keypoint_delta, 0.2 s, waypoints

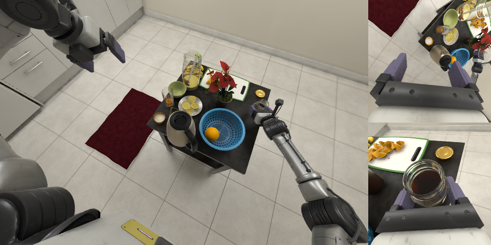R 410 637 374, 3 45 89, 100 0 -3, 70. L -232 280 331, 17 95 24, 97 -21 13, 94. Camera 686, 0 91 42, 100 0 0

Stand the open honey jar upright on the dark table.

R499505500510500500490500500 L500500500
